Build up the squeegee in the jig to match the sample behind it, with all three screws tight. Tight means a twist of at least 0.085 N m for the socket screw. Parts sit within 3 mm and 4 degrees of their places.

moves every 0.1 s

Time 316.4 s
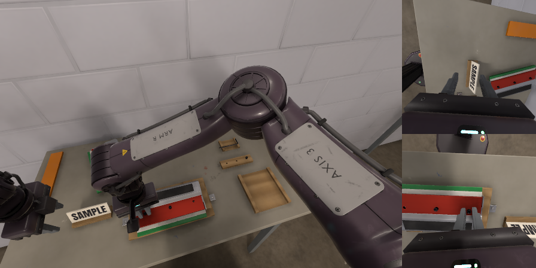C546 R455644302500600500413500451014e521539305 L401627292496599515472484595051e370554218

R502499499500447500500e498500499
R501499499500446500500e498500499
R501499499500446500500e500500500
R501499499500446500500e498501499
R501499499500446500500e499503500
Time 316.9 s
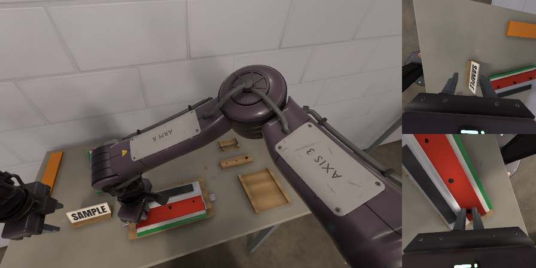C546 R456644302501600500497500400014e521539304 L401627292495599515472484595051e370553218

R501499500500446500500e498500499
R502500500500446500500e497498498
R501499499500446500500e498501499
R501499498500446500500e499503500
R501499499500446500500e498500499
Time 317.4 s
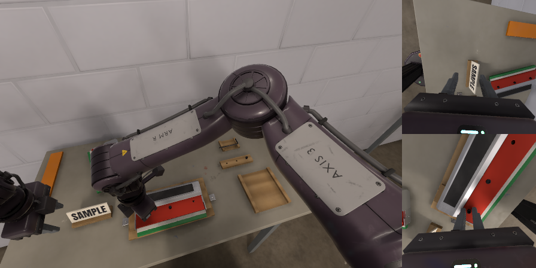C546 R456644302500600500578500438014e521539304 L401627292496599515472484595051e370554218

R501499499500446500500
R501499499500450500500
R501499499500469500500
hold
R502500499500499500500
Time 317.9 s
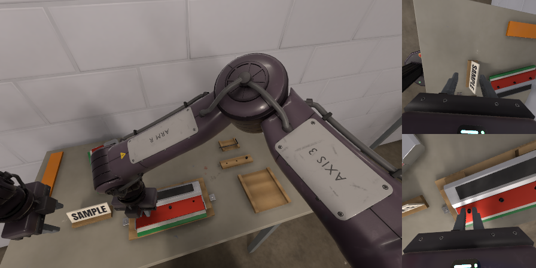C546 R455644302500600500600500502014e519534303 L401627292496599515472484595051e370554218

R502500499500500500486
hold
hold
hold
R501499499
hold
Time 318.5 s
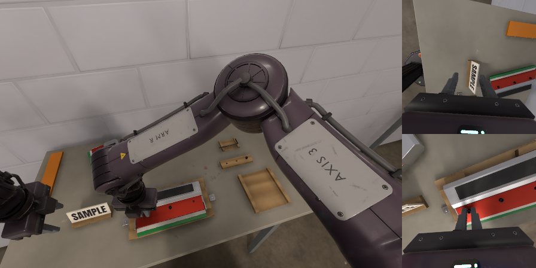C546 R456644302500600500600500502009e519534302 L401627292496599515472484595051e370554218

R501499499500504500500
R501499499500523500500
R501499499500543500500
R501499499500552501500
R501499499500554501500
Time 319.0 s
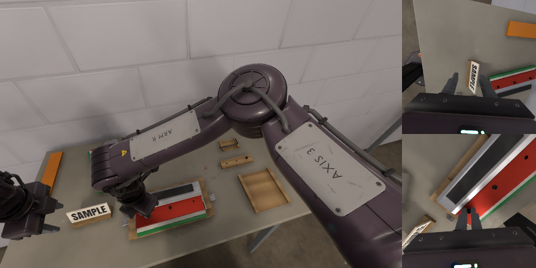C546 R456644301500600500586500449009e521539305 L401627292496599515472484595051e370554218

R501499499500554500500
R501499499500554500500
R501499499500554501500
R501499499500554501500
R501499499500554500500e500506501
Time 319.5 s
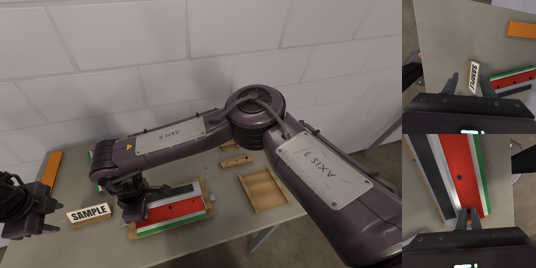C546 R456644302500600500511500401009e525549307 L401627292496599515472484595051e370554218

R501499499500554500500e497498498
R501499499500554500500e498499499
R501499500501553500500e498501499
R501499500501554500500e498502499
R501499500501554500500e498500500
